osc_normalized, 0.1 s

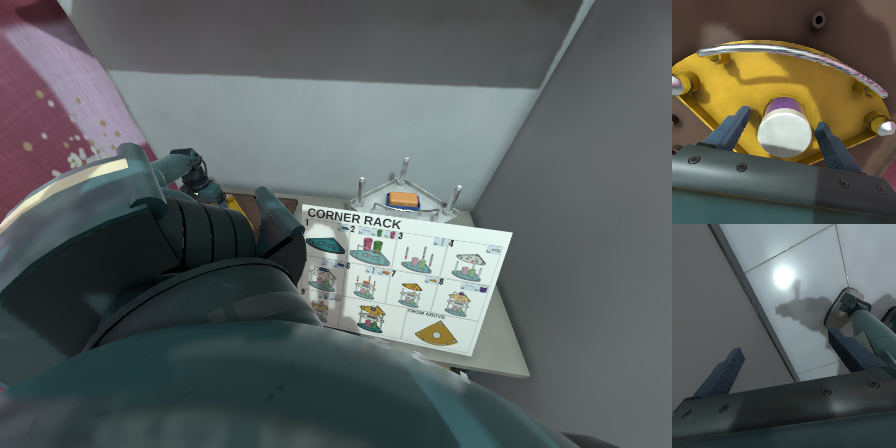R 32 -377 443, 1 -3 -100, -53 85 -3, 110. L 104 782 845, 0 0 -100, -67 74 0, 86. Base. Head 52 46. Camera 79 63 1390, 43 55 -72, 78 -62 0

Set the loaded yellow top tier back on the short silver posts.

[0.000, 0.000, 0.000, 0.000, 0.000, 0.000, -1.00, -0.001, 0.002, -0.008, 0.000, 0.000, 0.000, -0.56, 0.000, 0.000, 0.000, 0.000, 0.000]
